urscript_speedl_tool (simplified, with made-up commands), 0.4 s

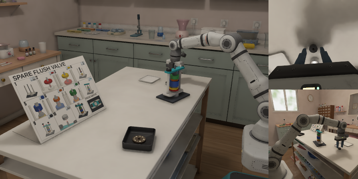R 267 567 1707, 1 100 0, 71 0 -70, 44. Base. Camera 597, 0 35 93, 100 0 0

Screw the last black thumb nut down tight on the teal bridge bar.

speedl(in_tool([0.000, 0.000, 0.022, 0.00, 0.00, 0.00]), a=5)
rq_move(153)
set_base([0.000, 0.000, 0.000])
